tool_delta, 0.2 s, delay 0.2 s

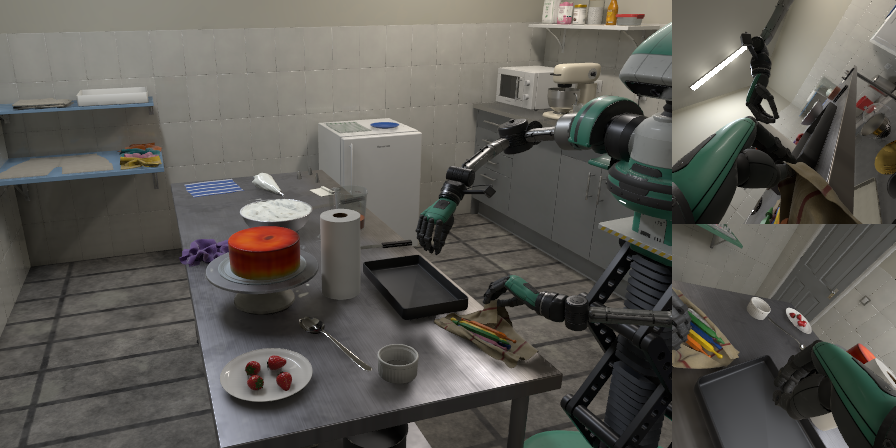R 265 606 1473, -13 98 -16, -62 -20 -76, 3, tips 15 38 124, 21 56 125, 4 56 125, -13 56 122, -28 58 109. L 391 701 1348, -67 62 42, 28 73 -62, 0, tips 15 -40 126, 22 -52 126, 4 -50 125, -12 -47 122, -28 -49 109. Base. Camera 1594, 0 34 94, 100 1 0

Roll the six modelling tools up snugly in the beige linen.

R500500500500500500501t500501500i500500500m500500500r500500500l500500500 L496502492501500533500t502485495i499509497m500503499r500499500l500500500 B500500500
